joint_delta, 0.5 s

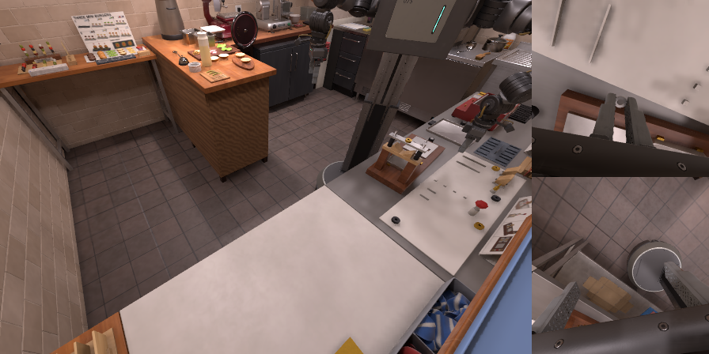R joints 120 51 -125 125 -71 10 -135, 431 -351 1186, 0 0 -100, -91 -42 0, 110. L joints 83 54 -119 116 -60 -19 42, 390 360 975, 0 0 -100, 96 -29 0, 14. Torso joints 938. Base. Camera 1477 -88 1580, -64 -30 -71, -44 90 0

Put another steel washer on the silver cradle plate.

R499500500501501499501500 L456271527517445452756486 T501
